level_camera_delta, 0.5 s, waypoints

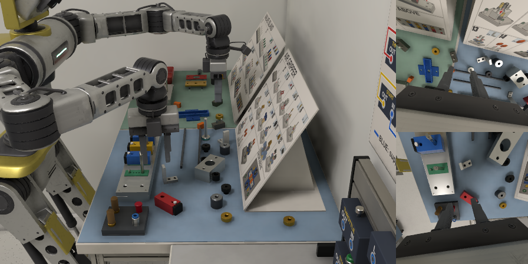R -113 551 940, 0 100 0, 99 0 11, 41. L 46 549 1298, 0 100 0, -2 0 -100, 39. Base. Camera 676, -1 46 89, 100 3 0

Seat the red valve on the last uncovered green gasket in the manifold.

R520541473500419500500 L500500500500500500500 B500500500
